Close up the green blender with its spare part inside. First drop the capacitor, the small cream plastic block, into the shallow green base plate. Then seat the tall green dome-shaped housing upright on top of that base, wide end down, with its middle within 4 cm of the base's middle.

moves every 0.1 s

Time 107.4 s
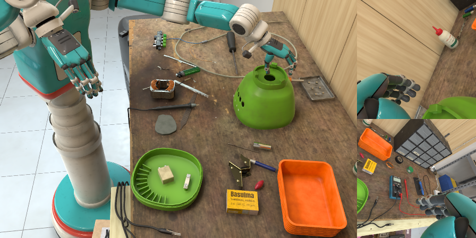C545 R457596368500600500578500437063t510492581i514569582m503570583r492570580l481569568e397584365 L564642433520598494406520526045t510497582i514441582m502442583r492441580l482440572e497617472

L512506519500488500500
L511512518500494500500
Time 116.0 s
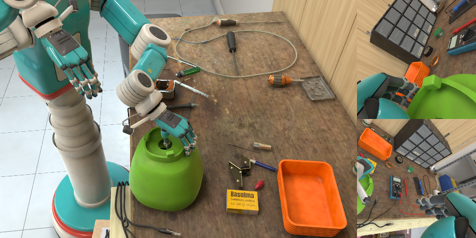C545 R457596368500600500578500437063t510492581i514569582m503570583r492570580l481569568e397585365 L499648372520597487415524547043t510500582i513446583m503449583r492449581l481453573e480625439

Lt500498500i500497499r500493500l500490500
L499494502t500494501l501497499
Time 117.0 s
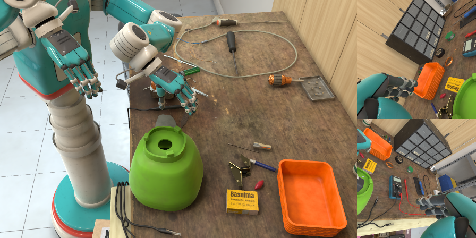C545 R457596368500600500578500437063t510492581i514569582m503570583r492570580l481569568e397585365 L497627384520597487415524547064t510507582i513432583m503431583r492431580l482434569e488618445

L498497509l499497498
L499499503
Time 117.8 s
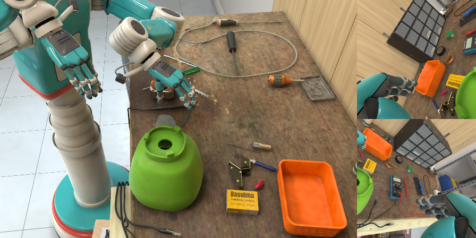C545 R457596368500600500578500437063t510492581i514569582m503570583r492570580l481569568e397585365 L496626386520597488415524547064t510508581i513432582m503430583r492430580l482434569e489617447

hold
hold
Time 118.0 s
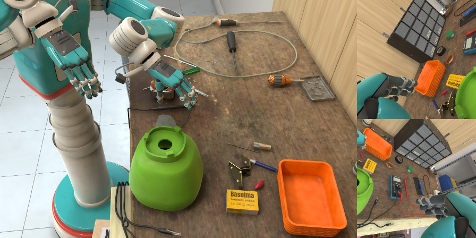C545 R457596368500600500578500437063t510492581i514569582m503570583r492570580l481569568e397585365 L496626386520597488415524547064t510508581i513432582m503430583r492430580l482434569e489617447

done
